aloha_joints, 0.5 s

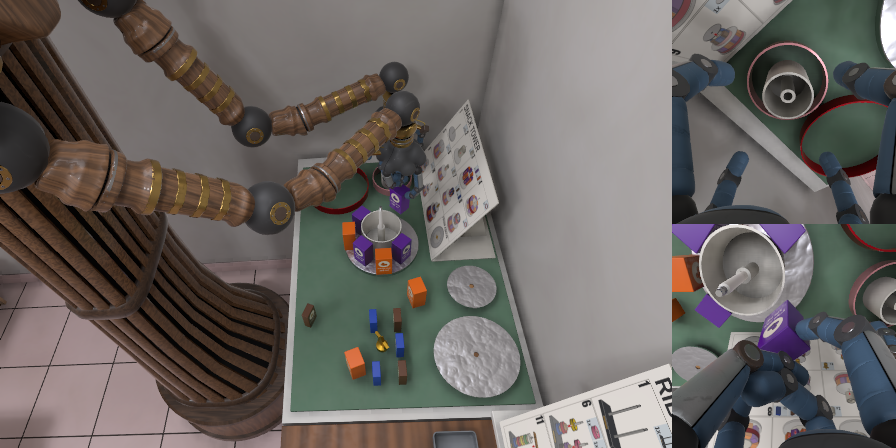R joints -16 43 -37 58 24 -94 1, 691 168 210, 0 -1 -100, 70 72 -1, 0, tips 0 20 149, 30 1 180, 0 -24 108, -31 -1 181. L joints -4 23 25 79 -10 -99 78, 686 382 149, 0 0 -100, 13 -99 0, 136, tips 0 78 178, 78 0 179, 0 -78 179, -78 0 179. Torso joints 607. Base. Camera 602 -698 1195, -8 60 -79, 100 1 -9
[-0.075, 0.401, 0.429, 1.371, -0.170, -1.733, 1.354, 0.70, 0.000, 0.078, 0.178, 0.078, 0.000, 0.179, 0.000, -0.078, 0.179, -0.078, 0.000, 0.179, -0.287, 0.754, -0.639, 1.010, 0.417, -1.649, 0.021, 0.00, 0.000, 0.020, 0.149, 0.030, 0.001, 0.180, 0.000, -0.024, 0.108, -0.031, -0.001, 0.181, 0.607, 0.000, 0.000, 0.000]

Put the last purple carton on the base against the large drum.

[-0.074, 0.402, 0.429, 1.370, -0.170, -1.733, 1.354, 0.70, 0.000, 0.078, 0.178, 0.078, 0.000, 0.179, 0.000, -0.078, 0.179, -0.078, 0.000, 0.179, -0.287, 0.743, -0.641, 1.010, 0.413, -1.624, 0.011, 0.00, 0.000, 0.028, 0.140, 0.014, 0.001, 0.174, 0.000, -0.026, 0.113, -0.016, -0.001, 0.174, 0.607, 0.000, 0.000, 0.000]
